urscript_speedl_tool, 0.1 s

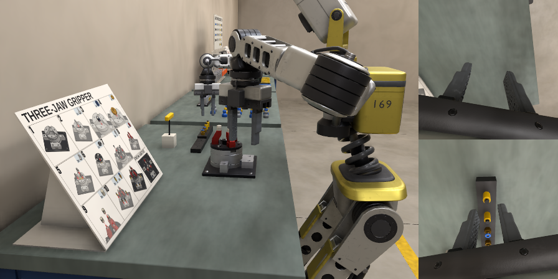R -7 313 1586, 1 99 -14, 100 0 7, 30. L 78 228 868, 0 100 0, 79 0 -62, 50. Base. Camera 1257, 0 26 97, 100 0 0

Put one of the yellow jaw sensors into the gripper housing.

speedl(in_tool([0.009, 0.000, 0.011, 0.00, 0.00, 0.00]), a=5) # right
rq_move(186) # right
speedl(in_tool([0.000, 0.000, 0.000, 0.00, 0.00, 0.00]), a=5) # left
rq_move(138) # left
set_base([0.000, 0.000, 0.00])
